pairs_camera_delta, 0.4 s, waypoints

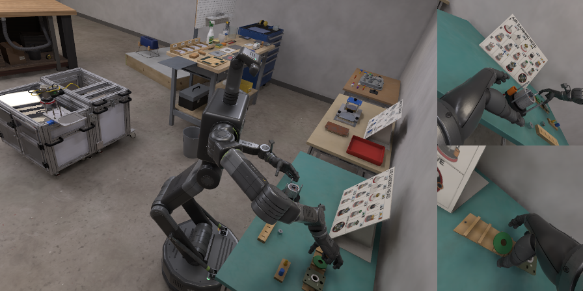R 429 464 1164, -15 81 57, 85 40 -35, 88, tips 15 -4 124, 24 97 125, 7 101 125, -10 40 66, -22 39 60. L 369 164 1521, -3 64 -77, -99 -13 -7, 96, tips 15 12 123, 21 -106 124, 4 -106 125, -13 -107 122, -28 -104 102. Base. Camera 1840, 14 -81 -56

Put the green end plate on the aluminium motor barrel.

R: position x=-3 y=+20 z=+13 rotation rx=+0.1 ry=+0.1 rz=+0.0 grip=-17 thumb thumb_x=+1 thumb_y=+12 thumb_z=+1 index index_x=+0 index_y=-9 index_z=+0 middle middle_x=+0 middle_y=-10 middle_z=+0 ring ring_x=+0 ring_y=+0 ring_z=+0 little little_x=+1 little_y=+0 little_z=-1 | L: position x=+0 y=+0 z=+0 rotation rx=-0.1 ry=+0.0 rz=+0.0 | base forward=+0 left=+0 turn_left=+0.0
